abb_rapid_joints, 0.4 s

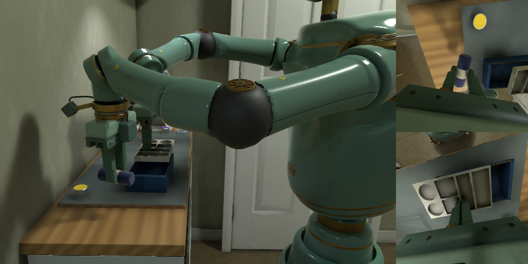R joints 110 5 -108 72 -103 92 -141, 550 4 83, 0 0 -100, 2 100 0, 3. L joints 88 33 -71 80 121 -121 67, 585 200 91, -1 -5 -100, -33 -94 5, 27. Torso joints 253. Base. Camera 424 818 349, -1 -96 -26, -100 1 1
T_ROB_R: MoveAbsJ [110.1,4.5,-107.6,71.8,-103.5,91.7,-141.5], vmax, fine, tool0;
T_ROB_R: g_MoveTo 2.8;
T_ROB_L: MoveAbsJ [88.2,33.0,-70.9,80.3,120.8,-121.0,66.7], vmax, fine, tool0;
T_ROB_L: g_MoveTo 26.8;
Set_torso [253.4];
Set_base [0.0,0.0,0.0];

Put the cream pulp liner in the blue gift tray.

T_ROB_R: MoveAbsJ [108.7,-1.9,-107.5,64.3,-103.0,92.2,-142.6], vmax, fine, tool0;
T_ROB_R: g_MoveTo 4.2;
T_ROB_L: MoveAbsJ [87.1,39.4,-70.4,85.6,123.4,-118.1,72.5], vmax, fine, tool0;
T_ROB_L: g_MoveTo 23.0;
Set_base [-0.1,-0.1,0.0];
